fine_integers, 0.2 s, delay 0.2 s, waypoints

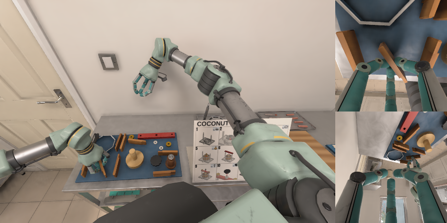R 653 -124 285, 0 56 -83, -87 41 28, 14, tips 0 -16 145, 12 7 144, -12 7 144. L 485 152 41, 0 0 -100, 21 -98 0, 9, tips 0 16 146, 8 -7 145, -9 -7 145. Base. Head -24 41. Camera 105 -34 633, 68 -31 -66, -41 -91 0
65307,-12404,28456,-13876,23761,7351,1370,0,-1639,14470,1220,706,14417,-1219,705,14418,48464,15222,4126,31246,3255,-5,919,0,1605,14636,750,-685,14470,-931,-687,14467,0,0,0,-4201,7224

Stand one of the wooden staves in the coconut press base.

65387,-12427,28469,-13853,23812,7404,2481,0,-2003,14633,1772,1064,14659,-1804,1013,14659,48561,12988,9126,30290,5157,-247,0,0,587,14140,58,-2,14023,-210,-121,14006,-5,26,7,-4116,7205
